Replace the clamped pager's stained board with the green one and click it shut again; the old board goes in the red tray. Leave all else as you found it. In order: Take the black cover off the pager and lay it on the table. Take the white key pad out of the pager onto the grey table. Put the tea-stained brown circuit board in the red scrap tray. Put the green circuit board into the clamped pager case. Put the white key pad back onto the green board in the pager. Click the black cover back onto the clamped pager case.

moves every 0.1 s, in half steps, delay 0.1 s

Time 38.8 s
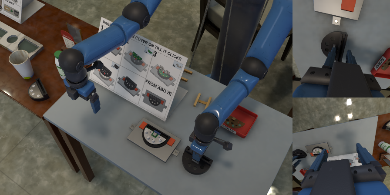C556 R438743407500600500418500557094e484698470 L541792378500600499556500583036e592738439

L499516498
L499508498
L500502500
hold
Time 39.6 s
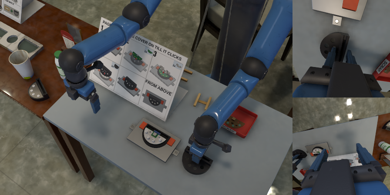C556 R438743407500600500418500557094e484698470 L541794377500600499556500583031e592738438

hold
hold
hold
hold
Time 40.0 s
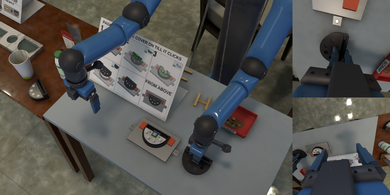C556 R438743407500600500418500557094e484698470 L541794377500600499556500583020e592737438

L502484501
L500468500
L494452505
L484442510
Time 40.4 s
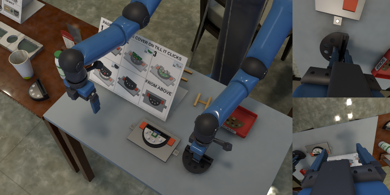C556 R438743407500600501418500557094e484698470 L540788378500600499556501583020e591737438

L463450526
L442466541
L428482551
L423492554
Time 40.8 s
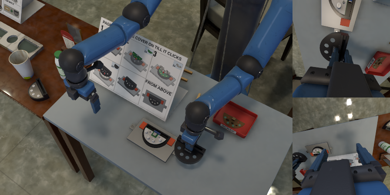C556 R438743407500600501418500557094e484698470 L529780386500600499556500583020e585735440

L420498557500502500500
L418498557
L422500556
L431502550
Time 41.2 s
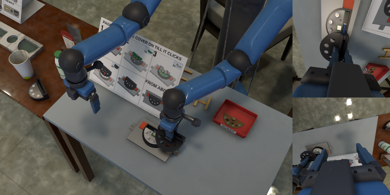C556 R438743407500600501418500557094e484698470 L511780398501600499557500582020e576732443

L447514538
L465524527
L481526515
L494520505
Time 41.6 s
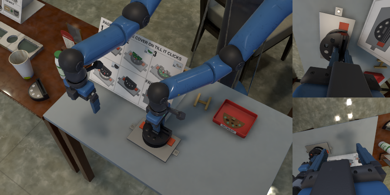C556 R438743407500600500418500557094e484698470 L502784405501600499557500582020e571729445

L500510500
hold
L502500501
hold
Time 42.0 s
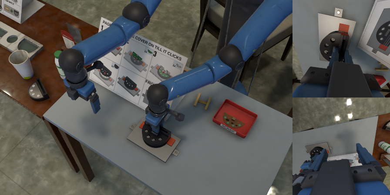C556 R438743407500600501418500557094e484698470 L502786405500600499557500582020e571729445

hold
hold
hold
hold
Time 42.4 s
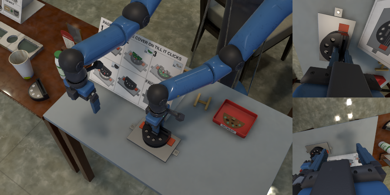C556 R438743407500600500418500557094e484698470 L502786405500600499557500582020e571729445

L499504502500502500500
L498510501
L498512501
L500510500
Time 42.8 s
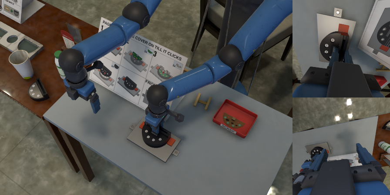C556 R438743407500600500418500557094e484698470 L502788405501600499558500582020e571729445

L500506500
L499506502
L501506502
L504508501
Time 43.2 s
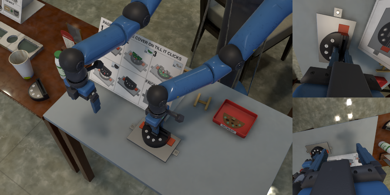C556 R438742407500600500418500557094e484698470 L502788405500600499557501582020e571729445

L503510503
L501512502
L501516502
L499520502
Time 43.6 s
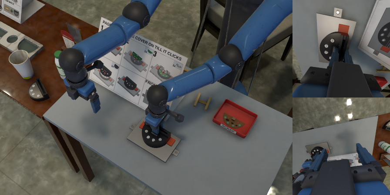C556 R438742407500600500418500557094e484698470 L502788405500600499557501582020e570729445

hold
hold
hold
hold
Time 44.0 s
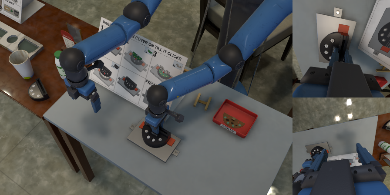C556 R438742407500600500418500557094e484698470 L502788405501600499557500582020e570728444

hold
hold
L499512502
L499504502
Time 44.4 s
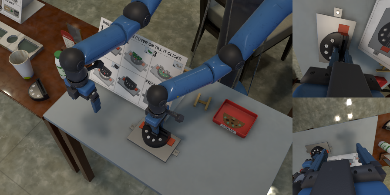C556 R438742407500600500418500557094e484699470 L502788405500600499557500582020e570729445

hold
L502504501
hold
hold
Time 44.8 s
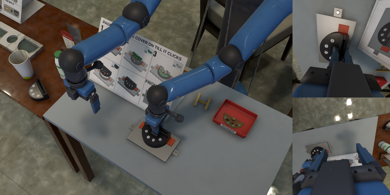C556 R438742407500600500418500557094e484698470 L502788405500600499557500582020e571729445

L502508501
L502514501
L501516502
L501520502
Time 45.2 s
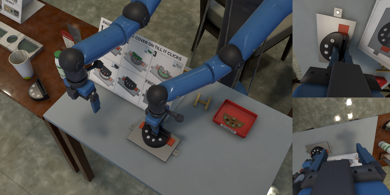C556 R438742407500600500418500557094e484698470 L502788405500600499557501582020e570729445

hold
hold
hold
hold
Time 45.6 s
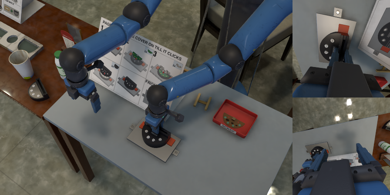C556 R438742407500600500418500557094e484698470 L502788405501600499557501582020e570729445

hold
L502512501
L502506501
L504504501
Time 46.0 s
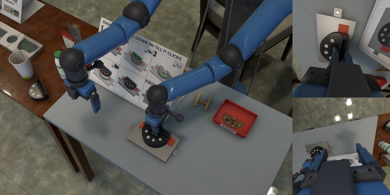C556 R438743407500600500418500557094e484699470 L502788405500600499557500582020e571729445

hold
hold
hold
L502510501
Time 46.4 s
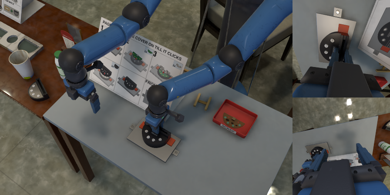C556 R438742407500600500418500557094e484698470 L502788405501600499558501582020e571729445

L502514499
L502512501
L502516501
hold
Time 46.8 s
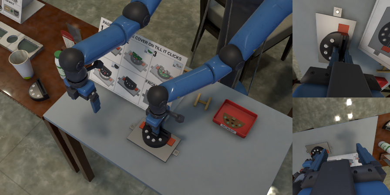C556 R438742407500600500418500557094e484698470 L502789405500600499558500582020e571729445

hold
hold
L502510501
L502506501
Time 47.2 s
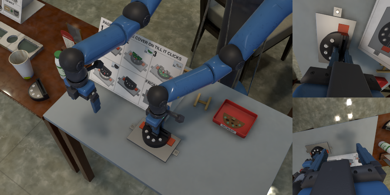C556 R438742407500600500418500557094e484699470 L502789405500600499558500582020e571729445

L502502501
L500498500
hold
hold
